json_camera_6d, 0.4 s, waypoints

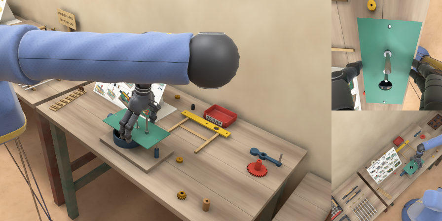R -103 69 1280, -11 78 61, -67 40 -63, 121, tips 0 -73 177, 15 71 178, -15 71 179. Base. Camera 889, 4 -83 -56
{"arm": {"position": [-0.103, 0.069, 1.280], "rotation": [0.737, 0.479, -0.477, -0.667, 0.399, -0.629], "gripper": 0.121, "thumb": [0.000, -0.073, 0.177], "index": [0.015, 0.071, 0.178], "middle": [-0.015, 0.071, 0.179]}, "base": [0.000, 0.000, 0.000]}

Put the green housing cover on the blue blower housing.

{"arm": {"position": [-0.104, 0.074, 1.283], "rotation": [0.736, 0.481, -0.476, -0.668, 0.400, -0.628], "gripper": 0.106, "thumb": [0.000, -0.042, 0.177], "index": [0.015, 0.048, 0.180], "middle": [-0.015, 0.048, 0.180]}, "base": [0.000, 0.000, 0.000]}
